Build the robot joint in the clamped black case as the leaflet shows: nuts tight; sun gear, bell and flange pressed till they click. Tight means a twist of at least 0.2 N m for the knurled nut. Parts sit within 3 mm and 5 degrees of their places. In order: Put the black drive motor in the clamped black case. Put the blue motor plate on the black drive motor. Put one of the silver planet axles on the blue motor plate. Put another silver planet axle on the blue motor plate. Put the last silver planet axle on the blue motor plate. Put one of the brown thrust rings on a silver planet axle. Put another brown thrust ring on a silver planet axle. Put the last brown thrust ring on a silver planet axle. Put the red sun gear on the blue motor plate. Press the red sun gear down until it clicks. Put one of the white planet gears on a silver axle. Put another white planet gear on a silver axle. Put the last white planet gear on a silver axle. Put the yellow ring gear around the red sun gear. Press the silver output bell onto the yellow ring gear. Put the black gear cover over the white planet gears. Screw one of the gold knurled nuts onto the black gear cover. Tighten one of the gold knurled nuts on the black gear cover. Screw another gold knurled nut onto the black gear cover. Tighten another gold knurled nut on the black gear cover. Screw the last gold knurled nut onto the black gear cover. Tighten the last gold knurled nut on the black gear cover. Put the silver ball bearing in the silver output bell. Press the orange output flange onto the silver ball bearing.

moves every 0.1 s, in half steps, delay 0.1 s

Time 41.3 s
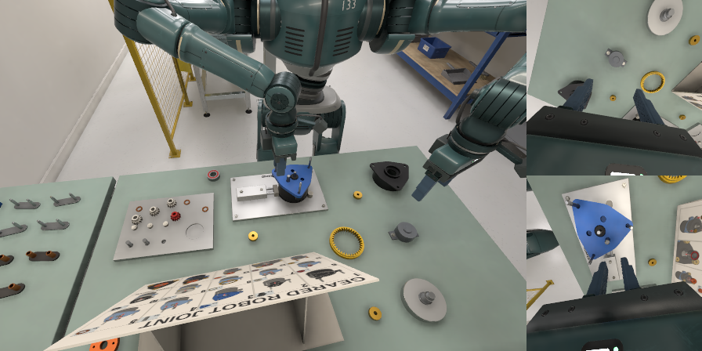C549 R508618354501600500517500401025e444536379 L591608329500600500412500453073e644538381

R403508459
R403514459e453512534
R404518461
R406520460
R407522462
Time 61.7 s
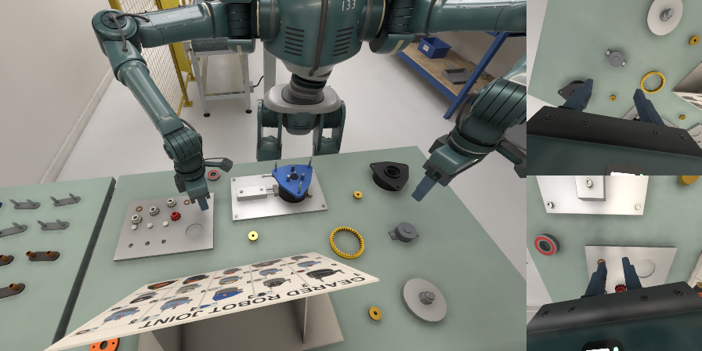C549 R457642345501600500536500407029e418552399 L591608329500600500412500453073e644538381

hold
hold
R487492521
R476488540
R476498540
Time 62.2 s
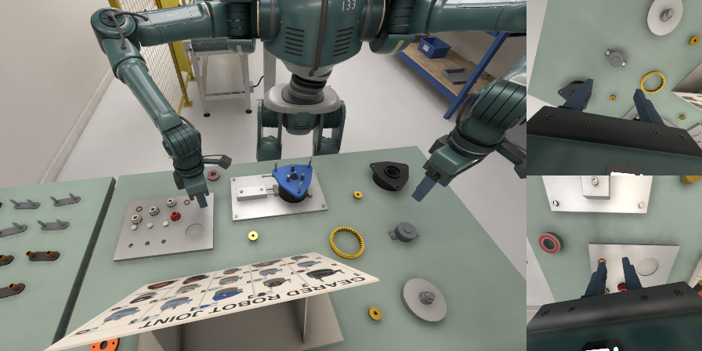C549 R456641348500600500536500407029e417552401 L591608329500600500412500453073e644538381

R485512527
R492512513
hold
R500500500
hold
R500502500
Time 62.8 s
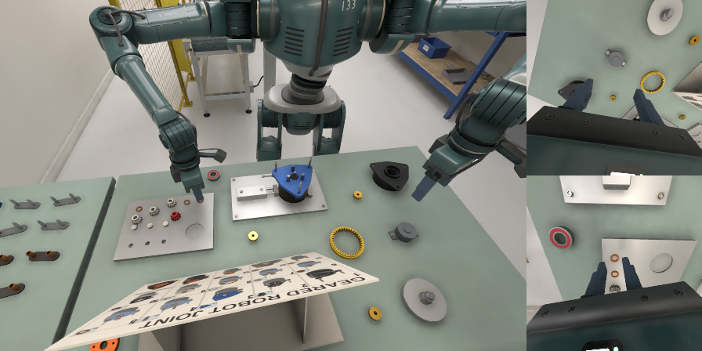C549 R453642353500600500536500407029e413553407 L591608329500600500412500453073e644538381

R499510498
R499520498
R499528498
R499532498
R500526500
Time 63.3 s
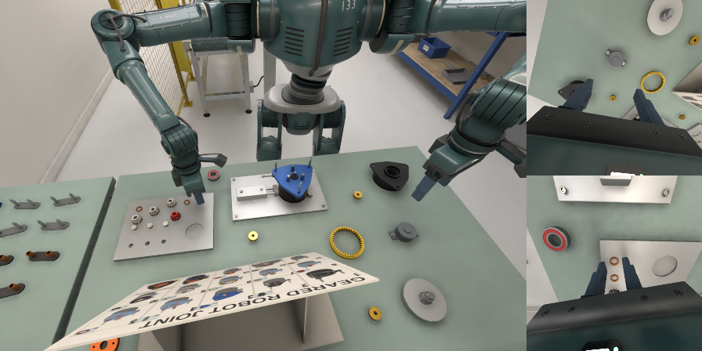C549 R453647352500600500536500407029e414554405 L591608329500600500412500453073e644538381

R500514500
R500506500
hold
R500502500500500500483
hold
hold
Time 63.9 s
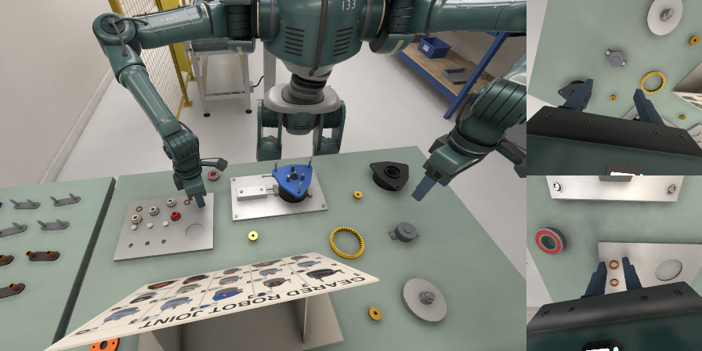C549 R453650352500600500536500407028e414555404 L591608329500600500412500453073e644538381

hold
hold
hold
R500486500500500500493
R506468501500500500504
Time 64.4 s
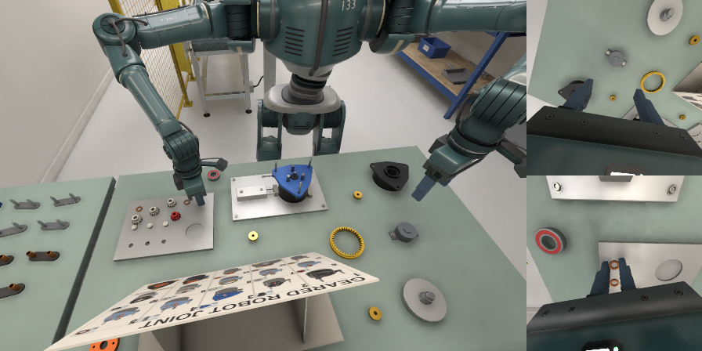C549 R453649352500600500536500407017e414555404 L591608329500600500412500453073e644538381

R534452504
R562444506
R582442507
R591442506
R595444508
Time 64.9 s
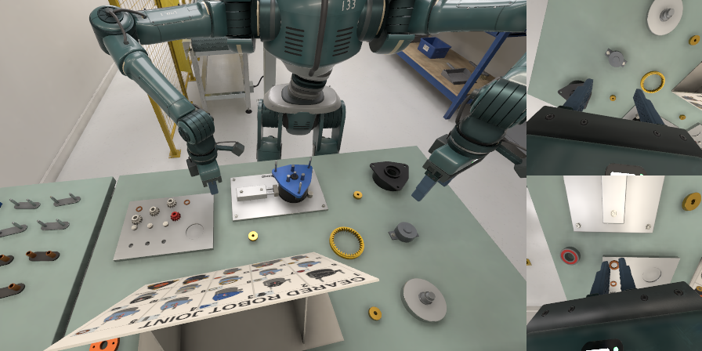C549 R467636354500600500536500407017e416551402 L591608329500600500412500453073e644538381

R595444508500500500500
R597442507e547466452
R597446507e553466450
R599458508e559474448
R600472510e568480447
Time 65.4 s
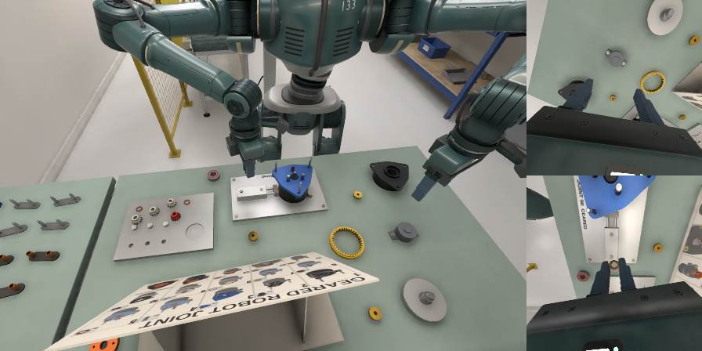C549 R493621356500600500536500407017e427543389 L591608329500600500412500453073e643538381

R603486510e577486446
R598500509
R574520506
R543536503
R517536500
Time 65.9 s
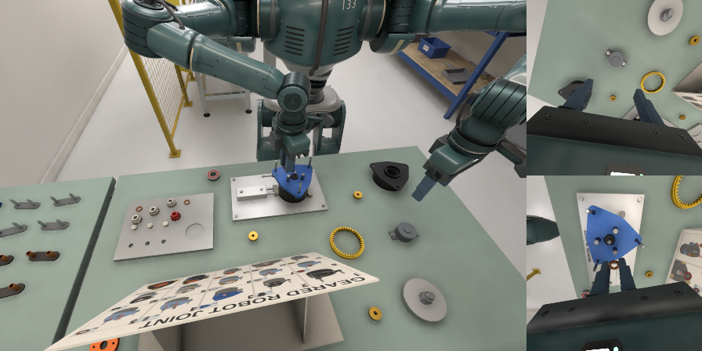C549 R516621358500600500536500407017e446541376 L591608329500600500412500453073e643538381

R504530499
R499518498
hold
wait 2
R500502500
R500508500
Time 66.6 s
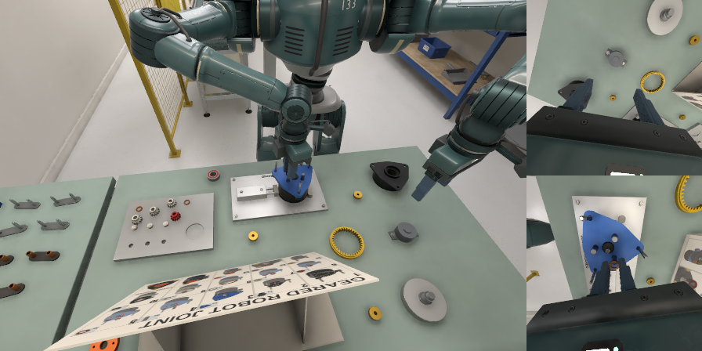C549 R517626358500600500536500407017e449545374 L591608329500600500412500453073e644538381

R500512500
R500512500
R500512500
R501512502
R501514502
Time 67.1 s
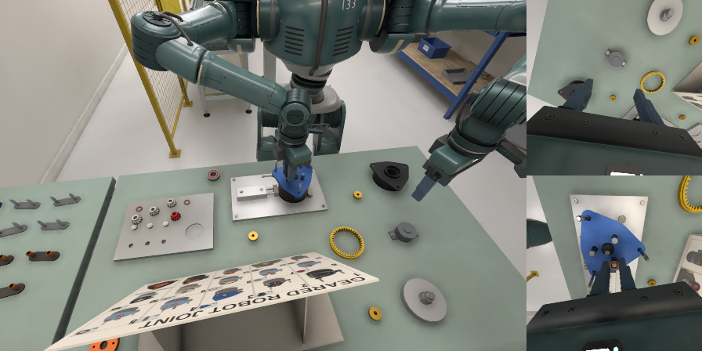C549 R517629358500600500536500407017e449546374 L591608329500600500412500453073e644538381

R500514500
R500514500
R500512500
R500510500
R500506500
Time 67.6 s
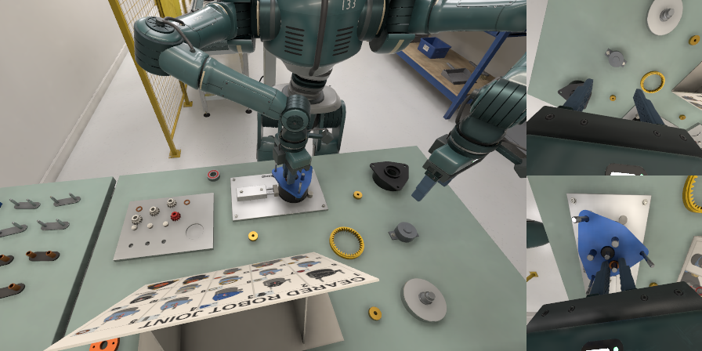C549 R518632358500600500536500407017e450549373 L591608329500600500412500453073e644538381

R500504500
hold
hold
R500500500500500500510
R500500500500500500506
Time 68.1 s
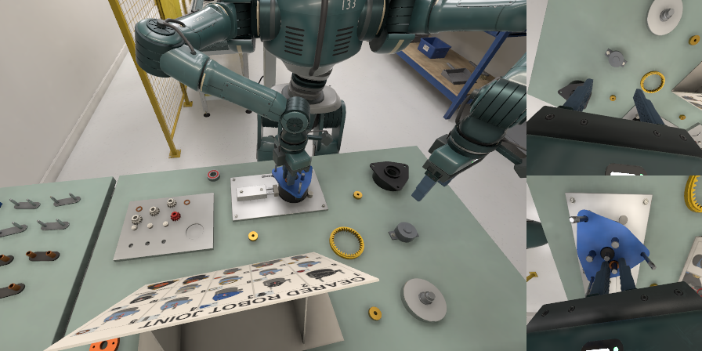C549 R518633358500600500536500407017e450549373 L591608329500600500412500453073e644538381

hold
hold
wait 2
R500488500
R500472500
R499446498
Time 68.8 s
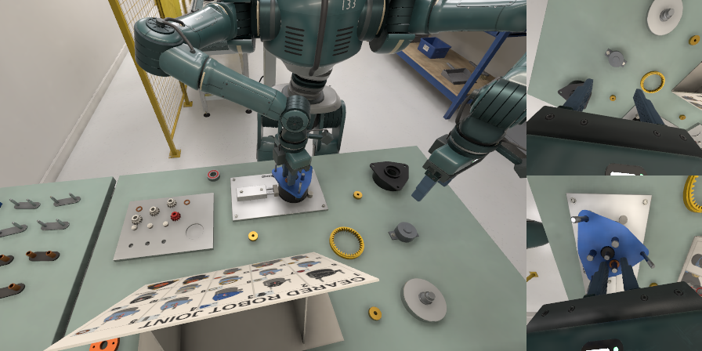C549 R518632358500600500536500407023e450549373 L591608329500600500412500453073e644538381

R493430500500500500505e487458513
R469440497
R439462495500502500500
R415482492
R402496491501502502500
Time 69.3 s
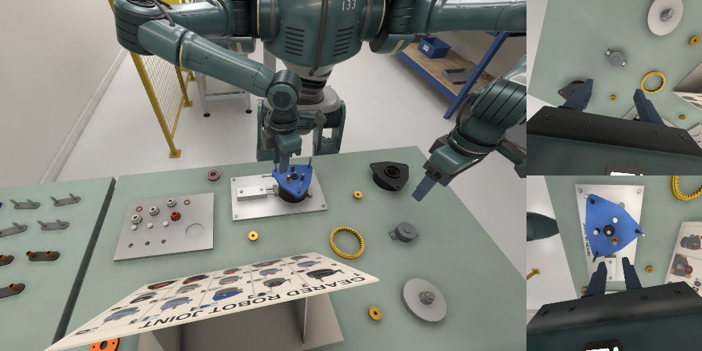C549 R509618357501600500536499407028e442541379 L591608329500600500412500453073e644538381

R398510492501504502500
R400520490e436512555
R402530491500502500500e443512555
R402536491500504500500
R404540490
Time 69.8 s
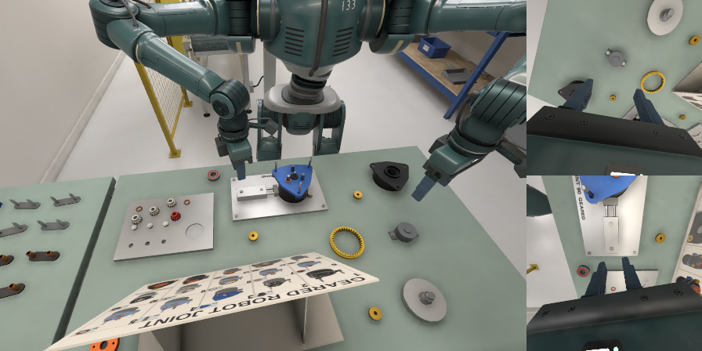C549 R481623355501600500533500406028e423544393 L591608329500600500412500453073e644538381

R404540490
R405540492500502500500
R402540491500504500500
R405538492
R410540491499502503500e485514527
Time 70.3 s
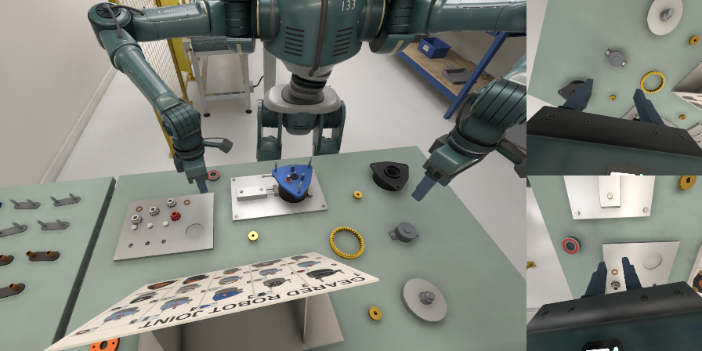C549 R455634352501600500531500405028e413551407 L591608329500600500412500453073e644538381

R435540493e491510516
R463534496500502500500e500508500
R484522498
hold
hold
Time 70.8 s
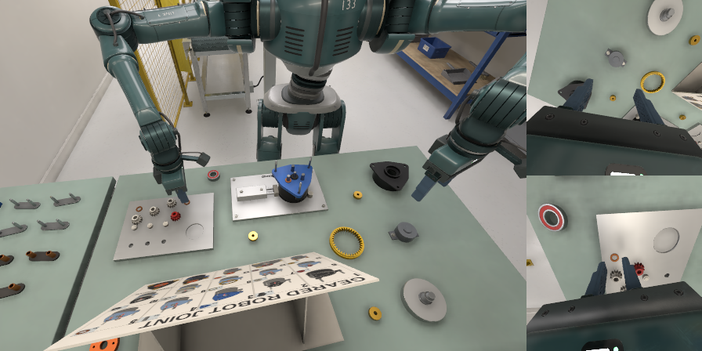C549 R443642351501600500529500404028e411554410 L591608329500600500412500453073e644538381

hold
R500510500
R500520500
R500530500
R502532499
R502526499
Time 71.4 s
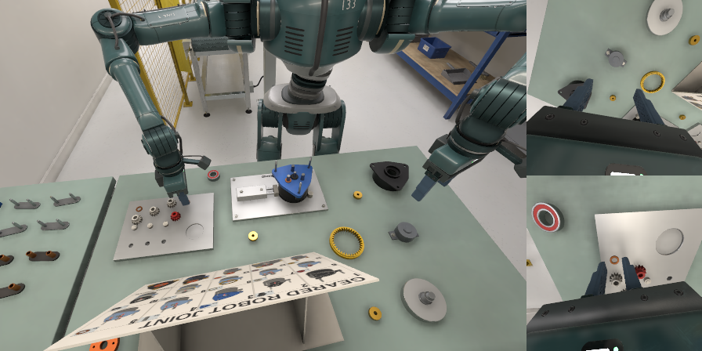C549 R443646351500600500529500404028e412555409 L591608329500600500412500453073e644538381

R500516500
hold
R500502500
R500500500500500500483
hold
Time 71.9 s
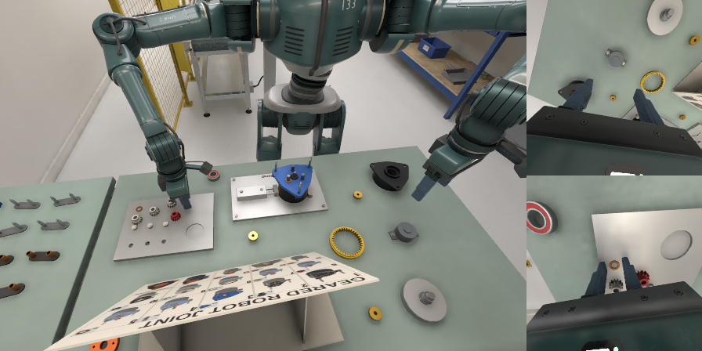C549 R443650351500600500529500404028e412556408 L591608329500600500412500453073e644538381

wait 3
R500500500500500500494
hold
hold
R500488500
R503472501
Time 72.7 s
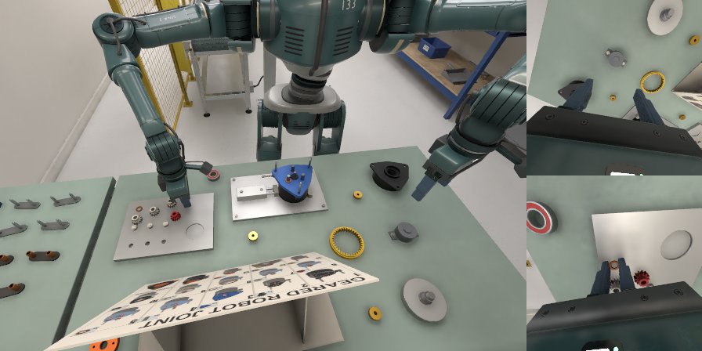C549 R443650351500600500529500404016e412556408 L591608329500600500412500453073e644538381

R510456501
R524446503500504500500
R552448506500508500500
R580452509500512500500e513476477
R598454509500514500500
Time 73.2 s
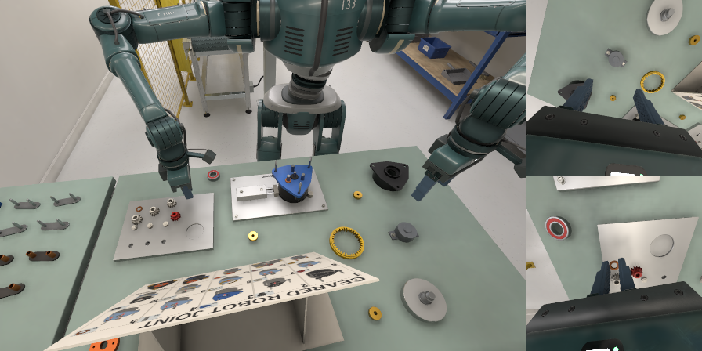C549 R449638352500600500527500404016e411553410 L591608329500600500412500453073e643538381

R603456510500516500500
R603458510500516500500
R600458510500514500500e540472449
R603456510502514499500
R606456511502516499500
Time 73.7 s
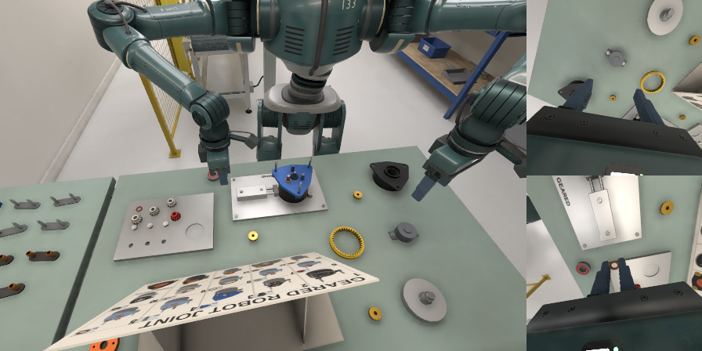C549 R476626354500600499513500401016e420546397 L591608329500600500412500453073e643538381

R606464511500516500500
R606474511499516498500
R606486511499516498500e576484444
R609496511500516500500e587488444
R608500510500516500500e591494449
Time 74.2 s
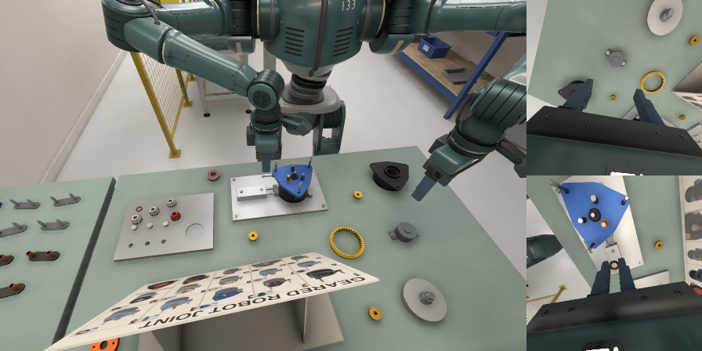C549 R505618357500600500498500400016e437541382 L591608329500600500412500453073e643538381

R602506508501514497500e583502459
R577520506501510497500
R545534506499506498500
R518536502499504498500
R504532499
